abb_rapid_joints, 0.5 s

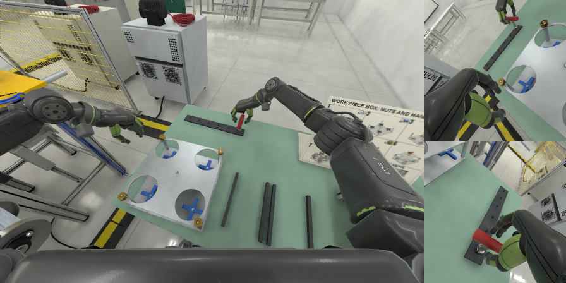R joints 75 24 -76 44 107 -64 -59, 632 -147 88, -2 1 -100, 35 94 0, 38, tips 15 21 124, 23 73 125, 7 74 125, -10 40 66, -22 39 60. L joints 67 80 -64 117 91 -57 -5, 433 291 194, 1 -1 -100, -76 65 -1, 31, tips 15 -24 124, 24 -70 126, 6 -70 125, -9 -40 65, -21 -39 59. Torso joints 430. Base. Head 0 52. Camera 99 1 593, 62 0 -79, 0 -100 0
T_ROB_R: MoveAbsJ [74.8,23.8,-76.4,44.0,106.9,-63.6,-58.9], vmax, fine, tool0;
T_ROB_R: g_MoveTo 38.0;
T_ROB_R: Set_thumb [14.9,20.5,124.0];
T_ROB_R: Set_index [23.3,73.4,125.4];
T_ROB_R: Set_middle [6.5,73.7,124.7];
T_ROB_R: Set_ring [-9.9,40.4,65.7];
T_ROB_R: Set_little [-21.6,39.2,59.6];
T_ROB_L: MoveAbsJ [66.6,79.5,-63.9,117.1,90.6,-57.1,-5.1], vmax, fine, tool0;
T_ROB_L: g_MoveTo 30.9;
T_ROB_L: Set_thumb [14.9,-23.8,124.1];
T_ROB_L: Set_index [24.2,-69.5,125.5];
T_ROB_L: Set_middle [6.5,-69.8,125.3];
T_ROB_L: Set_ring [-9.4,-39.9,65.5];
T_ROB_L: Set_little [-21.4,-39.2,59.1];
Set_torso [430.4];
Set_base [0.0,0.0,0.0];
Set_head [0.0,51.7];

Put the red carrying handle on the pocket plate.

T_ROB_R: MoveAbsJ [74.9,23.8,-76.4,44.0,106.9,-63.7,-59.0], vmax, fine, tool0;
T_ROB_R: g_MoveTo 9.6;
T_ROB_R: Set_thumb [15.9,41.3,120.3];
T_ROB_R: Set_index [22.5,58.9,123.7];
T_ROB_R: Set_middle [5.6,60.4,123.0];
T_ROB_R: Set_ring [-9.9,40.4,63.7];
T_ROB_R: Set_little [-20.6,39.2,57.6];
T_ROB_L: g_MoveTo 31.0;
T_ROB_L: Set_thumb [14.7,-23.9,124.1];
T_ROB_L: Set_index [24.3,-69.9,125.5];
T_ROB_L: Set_middle [6.5,-69.9,125.3];
T_ROB_L: Set_ring [-9.4,-39.9,64.8];
T_ROB_L: Set_little [-21.3,-39.3,59.2];
Set_base [-0.1,-0.1,0.0];
